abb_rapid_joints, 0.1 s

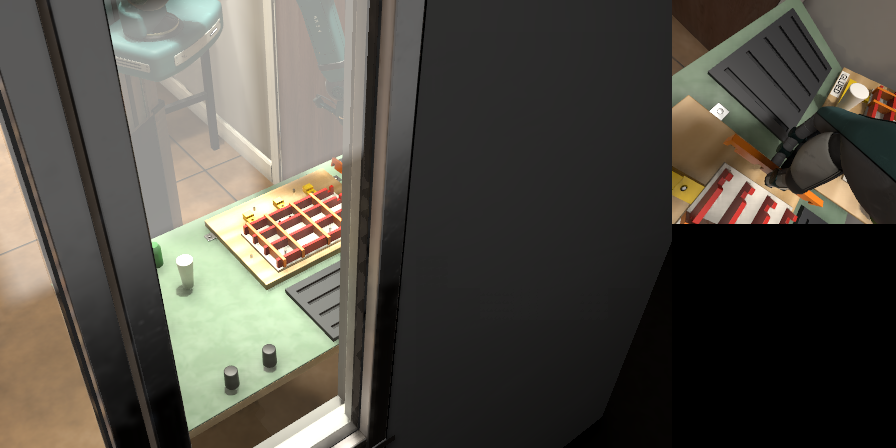R joints -10 60 103 0 -48, 542 74 75, -7 -47 -88, 57 71 -42, 3, tips 14 29 126, 21 45 118, 4 49 120. Torso joints 838. Base. Camera 1104 -1374 1257, -29 69 -66, 92 39 1
MoveAbsJ [-10.5,60.3,103.0,-0.3,-48.0], vmax, fine, tool0;
g_MoveTo 3.5;
Set_thumb [13.5,28.7,126.0];
Set_index [20.6,45.4,118.1];
Set_middle [3.9,48.9,120.0];
Set_torso [837.8];
Set_base [0.0,0.0,0.0];

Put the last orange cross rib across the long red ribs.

MoveAbsJ [-5.4,61.3,101.8,1.2,-53.2], vmax, fine, tool0;
g_MoveTo 0.0;
Set_thumb [14.5,37.9,124.1];
Set_index [20.3,42.8,116.9];
Set_middle [4.1,47.1,118.9];
